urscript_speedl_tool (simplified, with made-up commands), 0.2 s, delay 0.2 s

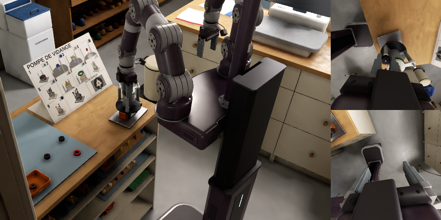R 246 849 1540, 0 100 0, 67 0 74, 94. L -113 986 1357, 0 100 0, -56 0 83, 24. Base. Camera 1159, 4 62 78, 100 -6 0

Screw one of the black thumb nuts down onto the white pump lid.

right: speedl(in_tool([0.002, 0.000, 0.000, 0.00, 0.00, 0.00]), a=5)
right: rq_move(0)
left: speedl(in_tool([-0.001, 0.000, 0.000, 0.00, 0.00, 2.06]), a=5)
left: rq_move(255)
set_base([0.000, 0.000, 0.00])
